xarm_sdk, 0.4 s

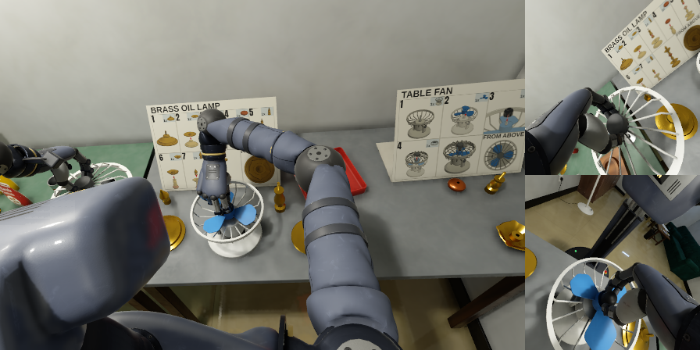R 475 33 163, -1 0 -100, -100 0 1, 19, tips 16 29 124, 24 62 125, 7 63 126, -10 42 56, -22 41 51. L 451 370 287, 0 -1 -100, -100 0 0, 32, tips 15 -21 124, 22 -68 126, 6 -68 125, -10 -43 56, -22 -42 51. Camera 28 -159 820, 64 12 -76, 8 -99 -8
right.set_servo_cartesian([475.0, 33.4, 163.3, 179.6, -0.2, -90.0])
right.set_gripper_position(171)
right.move_thumb(16.4, 28.6, 124.0)
right.move_index(24.3, 62.3, 125.3)
right.move_middle(6.6, 63.4, 125.9)
right.move_ring(-10.5, 42.1, 56.2)
right.move_little(-21.7, 41.3, 51.2)
left.set_servo_cartesian([450.6, 369.9, 287.4, 179.9, -0.3, -89.9])
left.set_gripper_position(284)
left.move_thumb(15.0, -20.8, 124.4)
left.move_index(22.4, -68.3, 125.6)
left.move_middle(6.4, -67.6, 125.3)
left.move_ring(-9.9, -42.6, 55.8)
left.move_little(-21.9, -42.0, 50.8)

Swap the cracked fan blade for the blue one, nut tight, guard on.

right.set_servo_cartesian([474.8, 34.0, 163.3, 179.9, 0.0, -89.4])
right.set_gripper_position(220)
right.move_thumb(16.6, 25.1, 124.2)
right.move_index(24.6, 65.4, 125.3)
right.move_middle(6.5, 66.5, 126.1)
right.move_ring(-10.3, 42.0, 56.2)
right.move_little(-21.0, 40.9, 51.6)
left.set_servo_cartesian([450.2, 370.0, 287.7, 180.0, -0.3, -89.9])
left.set_gripper_position(153)
left.move_thumb(18.0, -56.8, 111.5)
left.move_index(20.8, -48.3, 118.8)
left.move_middle(6.1, -51.8, 119.0)
left.move_ring(-10.1, -42.1, 56.3)
left.move_little(-21.5, -42.0, 50.8)
